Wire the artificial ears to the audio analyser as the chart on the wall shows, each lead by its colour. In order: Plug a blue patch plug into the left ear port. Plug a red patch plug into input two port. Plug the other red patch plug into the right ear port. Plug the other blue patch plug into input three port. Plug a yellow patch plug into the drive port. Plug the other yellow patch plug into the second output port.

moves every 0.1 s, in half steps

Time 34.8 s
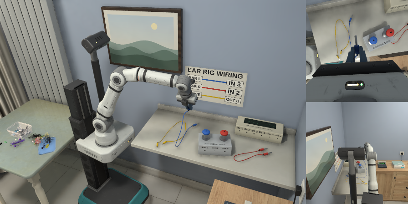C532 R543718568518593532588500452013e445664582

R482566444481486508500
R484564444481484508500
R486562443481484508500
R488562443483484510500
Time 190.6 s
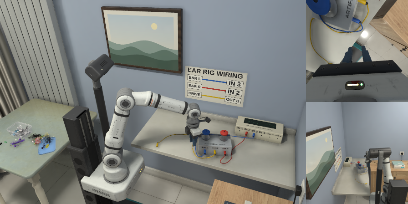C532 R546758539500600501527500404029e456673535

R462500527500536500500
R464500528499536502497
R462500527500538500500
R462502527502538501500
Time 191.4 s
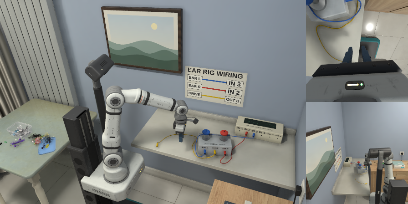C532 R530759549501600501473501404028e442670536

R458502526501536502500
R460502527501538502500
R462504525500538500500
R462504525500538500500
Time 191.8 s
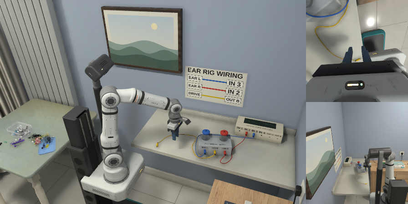C532 R520760555501600500446501416028e435669536

R462504525500538500500
R464504526502538501504
R464508526502538501500
R464510526500538500500
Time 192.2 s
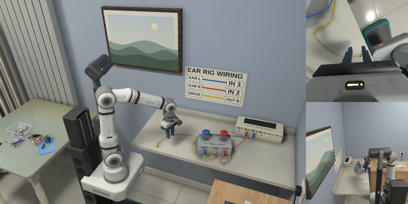C532 R513761560501600501425501434032e430668535

R465514524500538500500
R465516524500538500497
R467520524502538501500
R467526524502536501500
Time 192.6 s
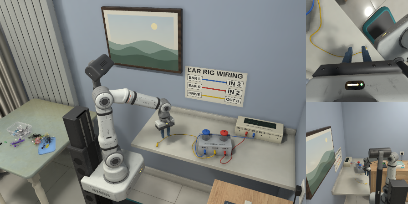C532 R506764565501600501411501454029e426668534

R467528522500536500500
R467530522499538502500
R467532522500538500500
R469536523502538501504
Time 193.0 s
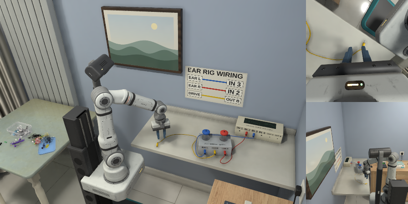C532 R498772570501600500402501482029e425668534

R472534522502534501500
R475530518500530500500
R480526513500524500497
R482520512500520500500
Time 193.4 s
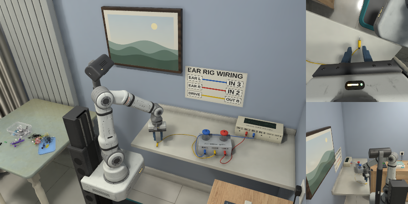C532 R494777573501600500400501501033e426668534

R487516509502516501500
R490512506500510500500
R495506503500506500500
R499502502
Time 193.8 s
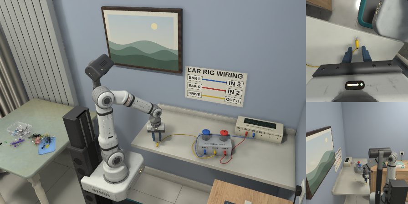C532 R492780574501600500400501510030e427668535

hold
hold
R500504500
R500510500
R501516498
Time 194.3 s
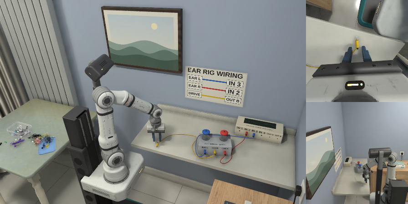C532 R492781574501600500400501510030e427668535

R501520498
R499526498
R498530499
R500528500
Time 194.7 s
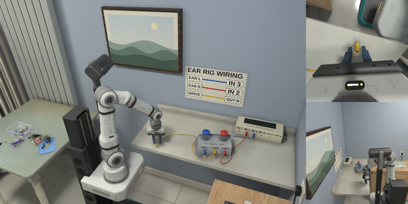C532 R492786574501600500400501510030e430668537

R501522498
R499516498
R498512499
R500506500
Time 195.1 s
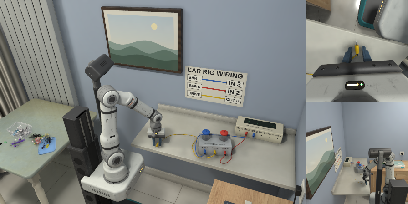C532 R491790574501600500400501510030e433669538

hold
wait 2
R500502500500500500470
hold
hold
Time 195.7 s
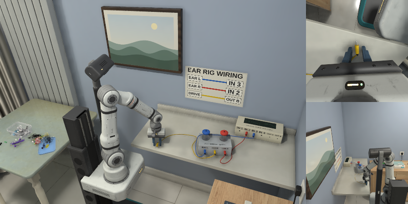C532 R491790574501600500400501510025e433669538

hold
hold
hold
hold
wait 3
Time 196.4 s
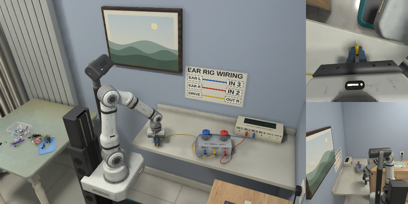C532 R491790574501600500400501510011e433669538

R500494500
R500484500
R502472501
R502464499500498500500
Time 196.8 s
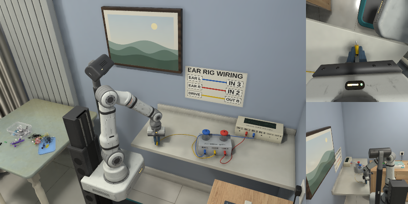C532 R492786574501600500400501510011e431668537

R505454497
R505444495499496502500
R507436487499494502500
R508432477500490500500
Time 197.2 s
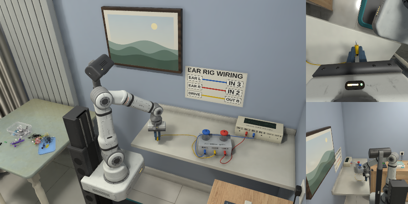C532 R493774572500600500400500506011e425668533

R507432465500488500500
R505436456500488500500
R505442450500488500500
R504444447498488499500
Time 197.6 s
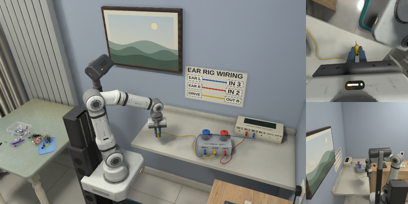C532 R494763564501600501400501498011e415669529

R504446445498488499500
R505446443498488501500
R503446443499488502500
R502446447500488500500
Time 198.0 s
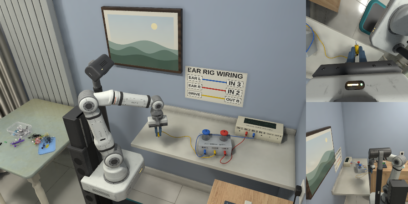C532 R495751553500600501401500490011e408670529

R498446446498486499500
R496446443498484499500
R497448441498484499500
R497448441500484500500
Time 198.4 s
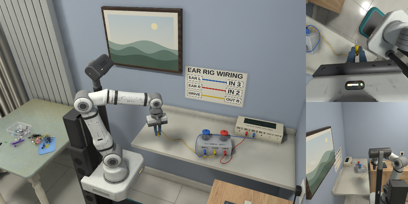C532 R494739539501600501403501478011e402671531

R497448441499484502500
R497450441498484501500
R497452439498486499500
R495454439500486500500
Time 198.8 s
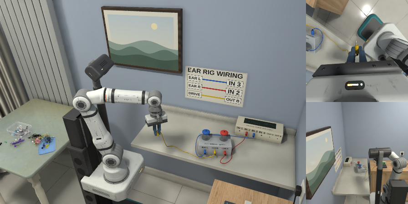C532 R494729527501600501406501467011e401671535

R500456438500484500500
R504458439498484501500
R504458437498484501500
R505458435498484499500
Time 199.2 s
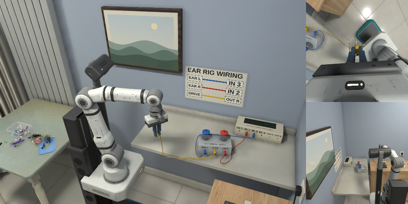C532 R494720514500600501410501456011e404670538

R509456434500482500500
R515456436500482500500
R519458435500478500500
R523460436498474499500
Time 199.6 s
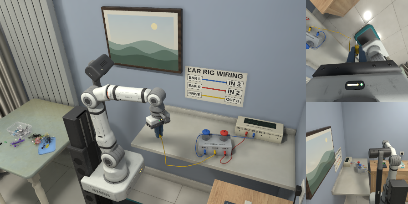C532 R497712502500600502416501446011e412669539

R529462437498472499500
R534464441498474501500
R538466442499474502500
R539466444500474500500
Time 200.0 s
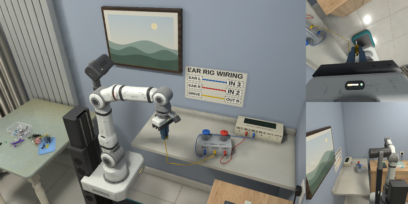C532 R505703489499600501430500429011e425668533

R538472448500476500500
R534476455498480499500
R529482462498484499500
R521484468500488500500
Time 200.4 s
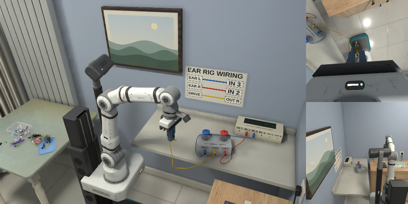C532 R512698480500600501441500420011e435669527

R515488475500490500500
R513492483500492500500
R506496491
hold
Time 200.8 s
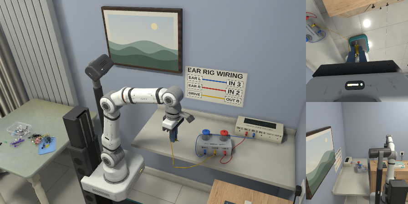C532 R514697477499600501444500417011e440670524

hold
hold
hold
B502500500
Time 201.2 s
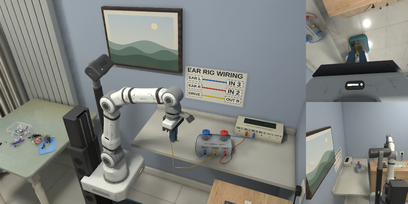C532 R514697477499600501444500417011e440670524

B506500500
B513500500
B521500500
B528500500
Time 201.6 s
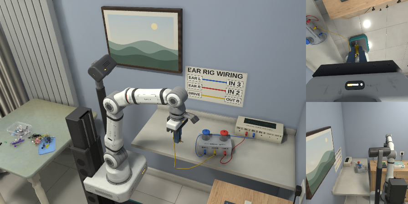C532 R518697475500600501444500417011e444670522

B534500499
B540500499
B545500499
B549500499
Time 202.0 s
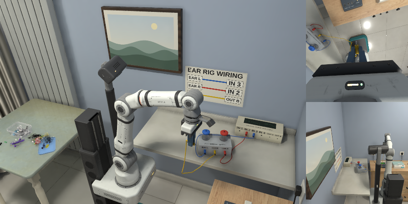C532 R533697468500600501444500417011e459670515

B553500498
B555500498
B556500498
B556500498
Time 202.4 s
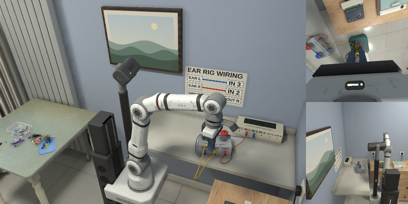C532 R556697458499600501444500417011e479670506

B555499497
B552499497
B549499498
B545499499
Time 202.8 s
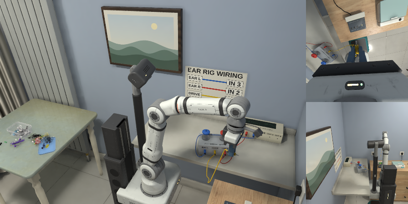C532 R573697450499600501444500417011e499670497

B540499499
B534499500
B528499501
B521499502
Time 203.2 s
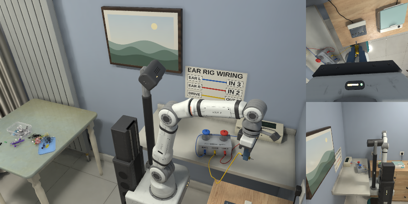C532 R586697443499600501443500418011e512670491

B513499502
hold
hold
hold
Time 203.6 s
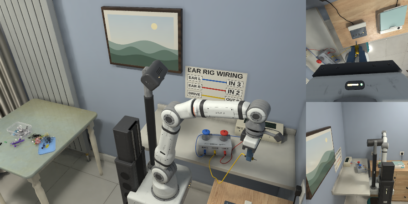C532 R589697442499600501443500418011e515670490

hold
B500500500
hold
hold
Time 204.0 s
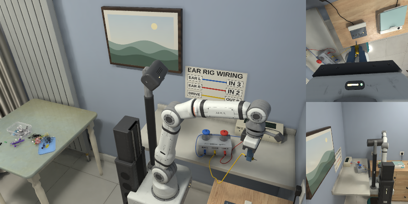C532 R589697442499600501443500418011e515670490

hold
hold
R507500506500496500500
R513500512500494500500
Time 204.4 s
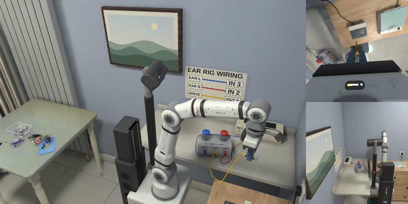C532 R590697442499600501445500417011e515670490

R522504520500490500500
R526506526500486500500
R535510532500482500500
R542512538501478498500
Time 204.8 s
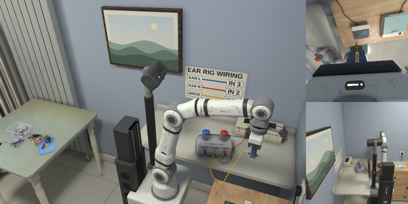C532 R595698447499600501452500412011e518670490

R549516544501474498500
R553518551500472500500
R556520554500470500500
R556522554502470501500
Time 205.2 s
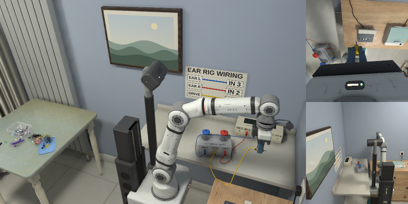C532 R607702459499600500473500404011e522671491

R555522552502470499500
R555522552501468498500
R552522555501468498500
R547522556500468500500
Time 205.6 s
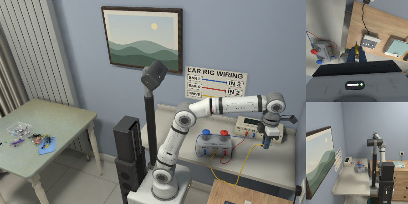C532 R618707470499600501495500400011e529673492

R547526556500468500500
R549528556501468498500
R545530557501470498500
R543532557499470498500
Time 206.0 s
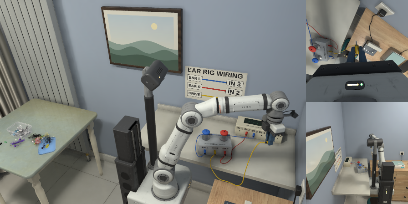C532 R626712481500600500515500401011e536675494

R541534558497472497500
R541536558497472497500
R539538556497472497500
R542540554497474497500
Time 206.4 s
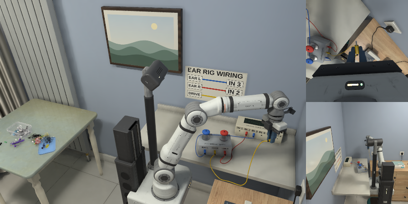C532 R634720493501600498535497406011e541677498

R539542556495474497500
R539542558495474497500
R537542557495472497500
R537544555497472497500
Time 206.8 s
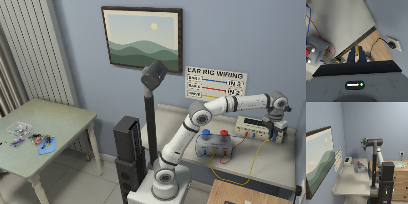C532 R643730506505600494554492416011e547679502

R537544555497474497500
R537544555497474497500
R538546553495474497500
R536546551495474497500
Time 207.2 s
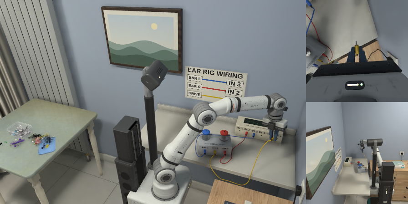C532 R650738516507599492567489427011e553683507

R535546555497474497500
R535546557497476495500
R532546558497480495500
R528546559497484495500
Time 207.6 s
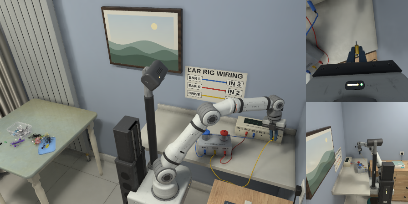C532 R657748528511599491578486440011e559688512

R526544560499486496500
R521546561499486498500
R519546561499486498500
R518546558497486495500
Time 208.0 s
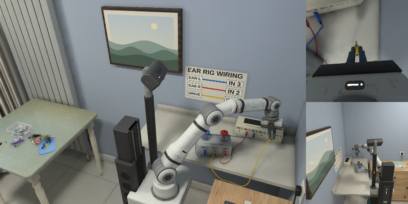C532 R662759542514599491584483449011e564693518

R513542553499486496500
R509536546499488498500
R508530539499492498500
R506526533499494498500
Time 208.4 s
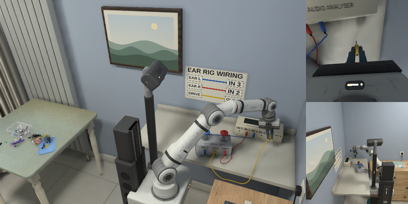C532 R664766550517598491587481455011e567697523

R504520526501494498500
R503514519
R502508509500498500500
hold
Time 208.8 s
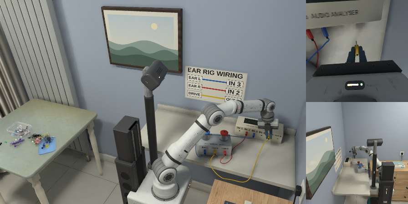C532 R665769554518598491589480458011e568699525

hold
R500498500
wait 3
R502502499
R507506496
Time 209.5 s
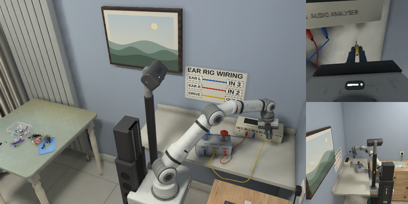C532 R665769554518598491589480458011e568699526

R516510494
R522514495
R528518495
R532522496
